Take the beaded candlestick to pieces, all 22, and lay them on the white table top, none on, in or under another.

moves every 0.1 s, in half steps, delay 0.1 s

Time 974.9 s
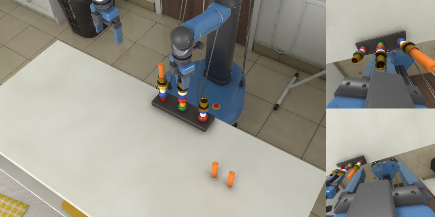C551 R436723517500600500425500566094e462688588 L503759488501600501437500578029e546715552

L500498500499422497500
L500498500499424497500
L499500502500424500500
L500500500500422500500
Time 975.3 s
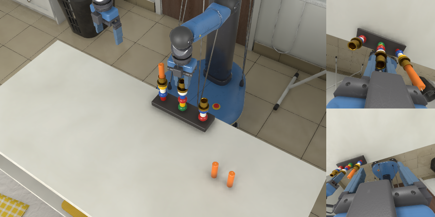C551 R436723517500600500425500566094e462688588 L502759488501600502404501529029e546715552

L502500501500422500500
L502500501498424499500
L500498500498424499500
L500498500500424500500
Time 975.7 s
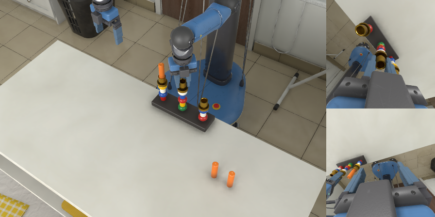C551 R436723517500600500425500566094e462688588 L503759488501600501405501470029e546715552

L500498500500422500500
L500498500500422500500
L500500500500424500500
L500500500498424499500
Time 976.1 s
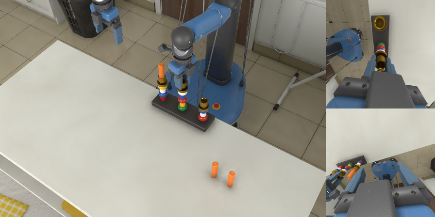C551 R436723517500600500425500566094e462688588 L502759488500600502438501421029e546715552

L500498500499422497500
L500498500500422500500
L500500500500424500500
L502500501500424500500
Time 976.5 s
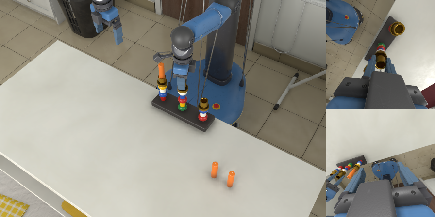C551 R436723517500600500425500566094e462688588 L502759488500600501494501400029e546715552

L502498501498424499500
L500498500498436499500
L499500502500466500500
hold
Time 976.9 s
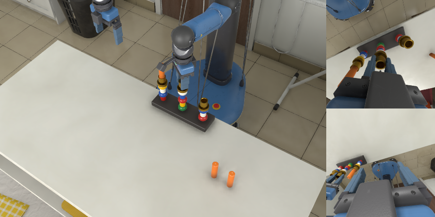C551 R436723517500600500425500566094e462688588 L502759488500600500543501410029e546716553

hold
L500500500500500500500
L500498500
hold
L500496500
hold
L501496503
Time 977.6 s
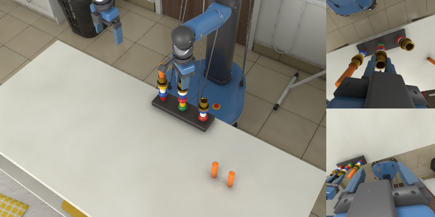C551 R436723517500600500425500566094e462688588 L502759488499600501544501410029e546716553

hold
hold
L499496502
hold
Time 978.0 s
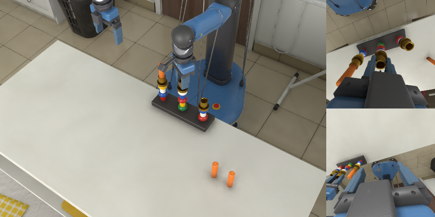C551 R436723517500600500425500566094e462688588 L502758488499600500544501410029e546716553

L500500500
hold
hold
hold
hold
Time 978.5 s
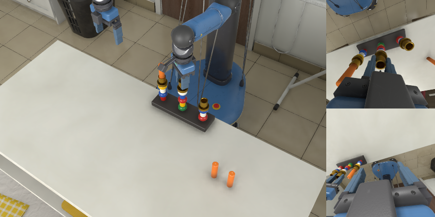C551 R436723517500600500425500566094e462688588 L502758488499600501544501410029e546716553

hold
L501498503
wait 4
L499500502
hold
L499500502
hold
L501502503
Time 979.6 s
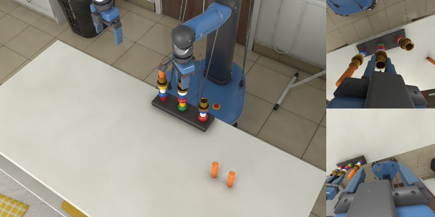C551 R436723516500600500425500566094e462688588 L502759488499600500544500410029e546716553

hold
hold
L499498502500500500516
hold
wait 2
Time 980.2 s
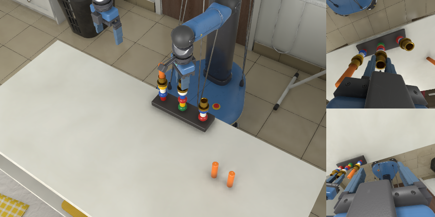C551 R436723516500600500425500566094e462688588 L502759488499600500544500410029e546716553

hold
hold
hold
L503500499
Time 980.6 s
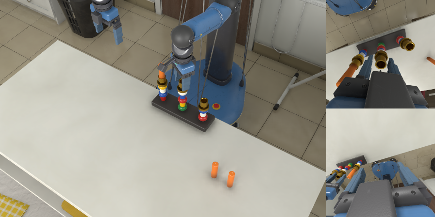C551 R436723517500600500425500566094e462688588 L502759488499600500544500410045e546716553

hold
hold
hold
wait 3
L500500500500508500500
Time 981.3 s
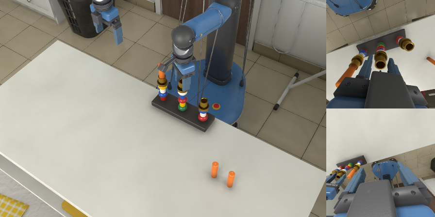C551 R436723517500600500425500566094e462688588 L502759488499600500543501410045e546716553

L500500500500530500500
L500498500500552500500
L500498500500560500500
L500500500500560500500
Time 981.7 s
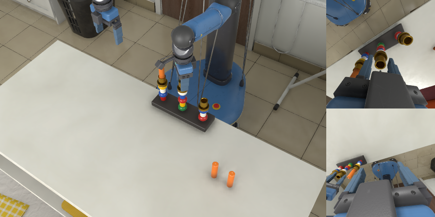C551 R436723517500600500425500566094e462688588 L502759488500600501506501400045e546716553

L500500500502558501500
L500498500501558503500
L500498500499560502500
L500500500500560500500
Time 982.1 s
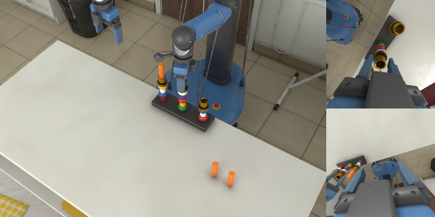C551 R436723517500600500425500566094e462688588 L502759488499600501466501406045e546716553

L499500502500560500500
L501500503500560500500
L502500501500560500500
L500498500500560500500
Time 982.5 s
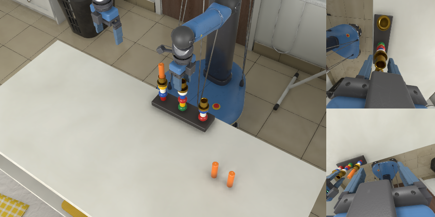C551 R436723517500600500425500566094e462688588 L502759488500600502427501431045e546715552

L500498500502560501500
L500500500502558501500
L500500500500558500500
L500498500500560500500
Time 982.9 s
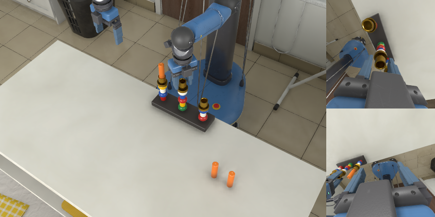C551 R436723517500600500425500566094e462688588 L502759488500600502403501476045e546715552

L502498501499560502500
L502498501499560502500
L500500500500560500500
L500500500500560500500
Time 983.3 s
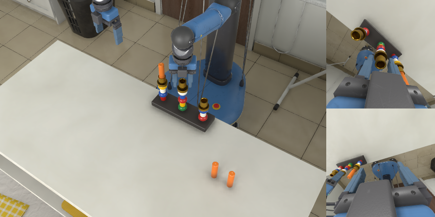C551 R436723517500600500425500566094e462688588 L503759488500600502401500517045e546715552

L500500500500560500500
L500498500500558500500
L500498500502558501500
L500500500502560501500
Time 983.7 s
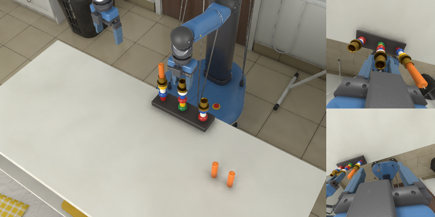C551 R436723517500600500425500566094e462688588 L502759488501600502419499559045e546715552

L500500500500560500500
L501498503500560500500
L501498503500552500500
L500500500500528500500
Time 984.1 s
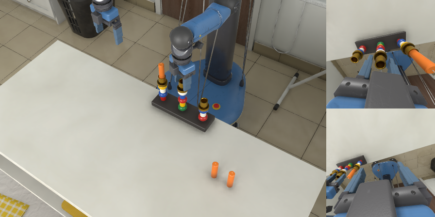C551 R436723517500600500425500566094e462688588 L502759488502600502455499589045e545715552

L500500500500508500500
hold
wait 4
L500500500500500500495
hold
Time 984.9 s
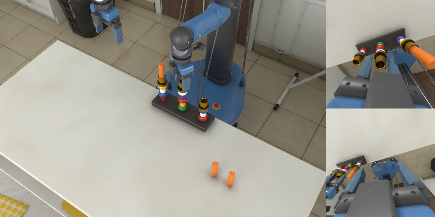C551 R436723517500600500425500566094e462688588 L502759488502600502456499590045e545715552

hold
L502498501500500500495
hold
L500500500500500500495
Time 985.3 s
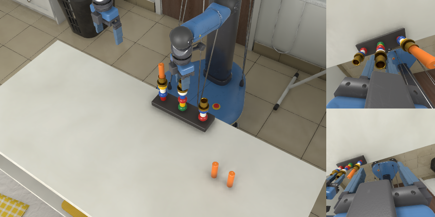C551 R436723517500600500425500566094e462688588 L503759488502600502456499590035e545715552

hold
L500498500500500500495
hold
hold
hold
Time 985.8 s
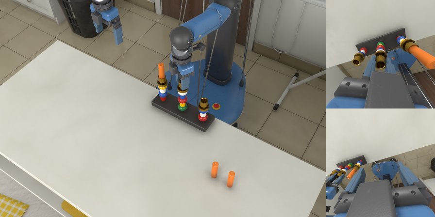C551 R436723517500600500425500566094e462688588 L503759488502600502456499590029e545715552

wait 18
L500500500500490500500
L500500500500460500500
L500498500498434499500
L500498500498424499500
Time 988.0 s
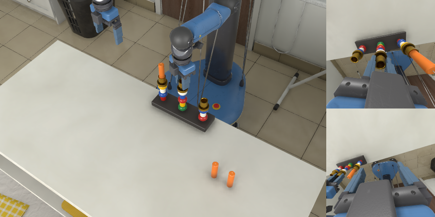C551 R436723517500600500425500566094e462688588 L503759488502600502433500574029e545715552

L500498500500424500500
L502500501500424500500
L502500501498422499500
L500498500498422499500
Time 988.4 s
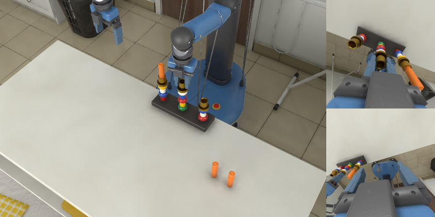C551 R436723517500600500425500566094e462688588 L503759488501600502403500523029e546715552

L500498500500424500500
L500498500500424500500
L500498500500422500500
L500498500498422499500
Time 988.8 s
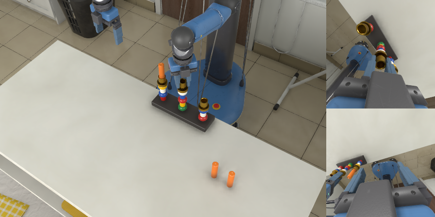C551 R436723517500600500425500566094e462688588 L502759488500600502407500464029e546715552

L502500501498424499500
L502500501500424500500
L500498500501422498500
L500498500501422498500
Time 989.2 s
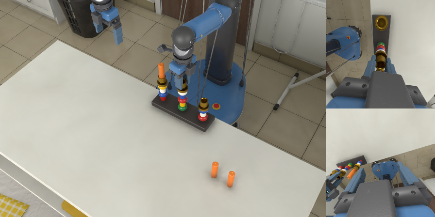C551 R436723517500600500425500566094e462688588 L502759488499600502443501418029e546715552

L500498500500424500500
L500498500498424499500
L502500501498424499500
L502500501498422499500
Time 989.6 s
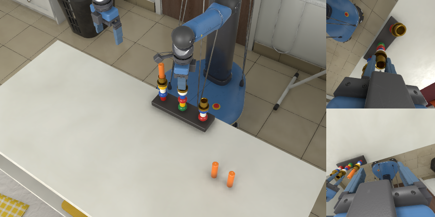C551 R436723517500600500425500566094e462688588 L502759488499600501499501400029e546716553

L500498500500422500500
L500498500500434500500
L500498500500464500500
L502500501500488500500
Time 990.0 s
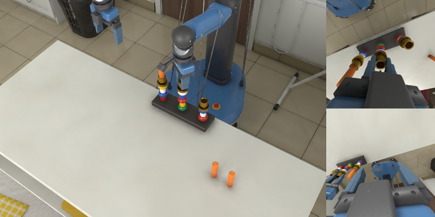C551 R436723517500600500425500566094e462688588 L502759488499600500543501410029e546716553

hold
hold
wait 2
L502496501
hold
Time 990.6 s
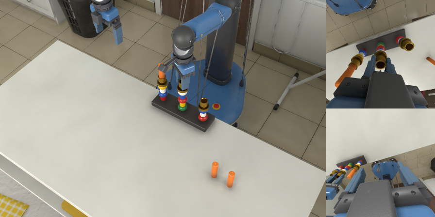C551 R436723517500600500425500566094e462688588 L502759488499600500544501410029e547716553

L502496501
hold
L500496500
hold
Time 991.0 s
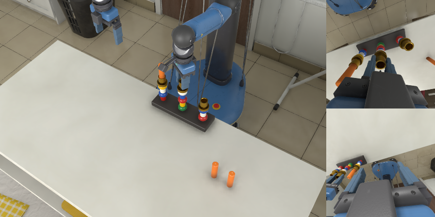C551 R436723517500600500425500566094e462688588 L502758488499600500544501410029e546716553

hold
hold
L500496500
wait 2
L502498501
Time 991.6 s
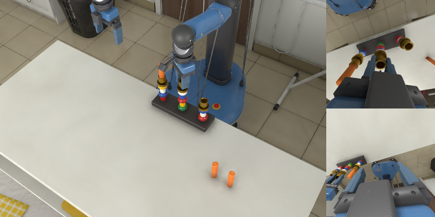C551 R436723517500600500425500566094e462688588 L502758488499600500544501410029e546716553

hold
hold
hold
hold
hold
L502498501
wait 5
L503490499500500500492
L503484499
L500478500
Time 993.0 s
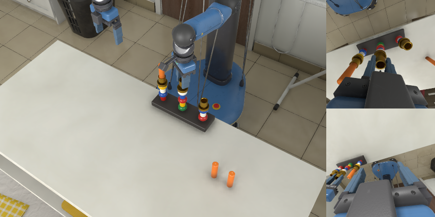C551 R436723517500600500425500566094e462688588 L503755487499600500544501410029e546716552

L498474499499500497500
L493478487
L486484475
L482494457
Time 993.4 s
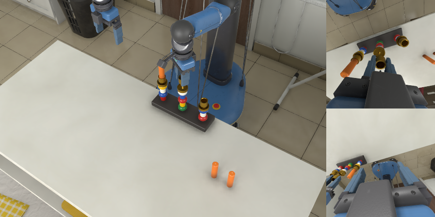C551 R436723517500600500425500566094e462688588 L501752485500600500544500410029e544713549

L477504440
L474516434
L475528435
L483540450
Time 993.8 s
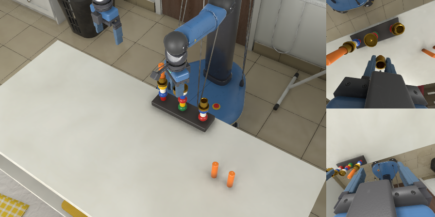C551 R436723516500600500425500566094e462688588 L496755471500600501544500410029e538705538

L490546468
L495536484
L497518492
L497508496
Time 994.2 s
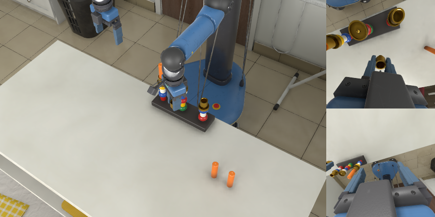C551 R436723517500600500425500566094e462688588 L494763466500600500544500410029e536701534

hold
hold
hold
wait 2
R500508500e500510500 L502508501e500510500
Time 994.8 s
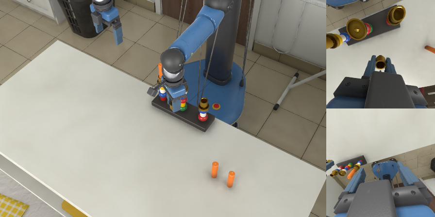C551 R436723517500600500425500566094e462688588 L494764465500600500544500410029e536701534

R500526500e500526500 L502524501e500526500
R502540501e500540500 L500540500e500536500
R500548500e501544503 L500548500e498540499
R500548500e501544503 L500548500e498540499
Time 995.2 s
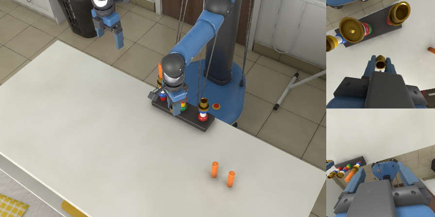C551 R436731516500600500425500566094e462695588 L494772466500600500544500410029e536708534

R499542502e500542500 L500540500e500538500
R501534503e500538500 L500532500e500538500
R502520501e499532497 L499518502e500536500
L501506503
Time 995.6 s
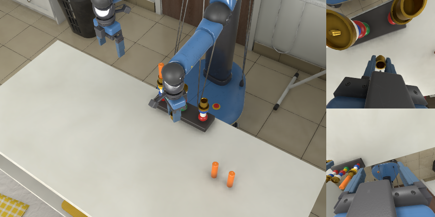C551 R436739517500600500425500566094e462704588 L494780465500600500544500410029e536717534

R500498500
hold
hold
hold
L499506497
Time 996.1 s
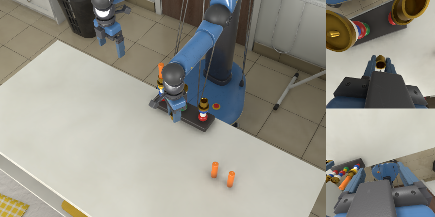C551 R436739517500600500425500566094e462704588 L494780466500600500544500410029e536717534

L496516495
L494526495
L494536495
L497542496
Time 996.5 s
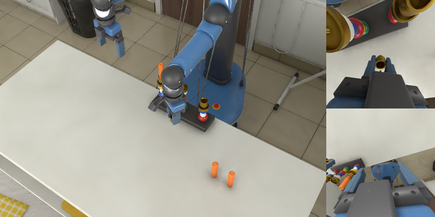C551 R436739517500600500425500566094e462704588 L493785464500600500544500410029e535715532

L500540500
L502530501
L500520500
L500508500
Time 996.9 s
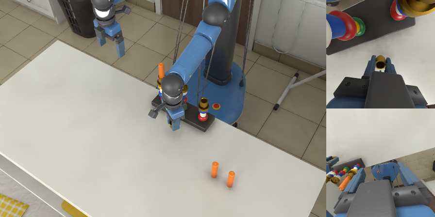C551 R436739517500600500425500566094e462704588 L493793464500600500544500410029e534712530

L500500500
hold
hold
L500500500
L500502500
